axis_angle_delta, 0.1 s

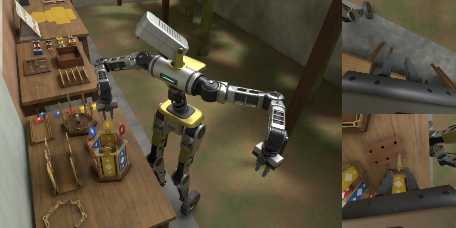R 332 -254 216, 0 0 -100, -89 45 0, 29. L 218 612 342, 0 0 -100, 26 97 0, 27. Base. Camera 1058 740 1233, -62 -46 -63, -63 77 5

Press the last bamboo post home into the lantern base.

right position: 0.1 0.1 -1.0
base: 0.0 0.0 0.0
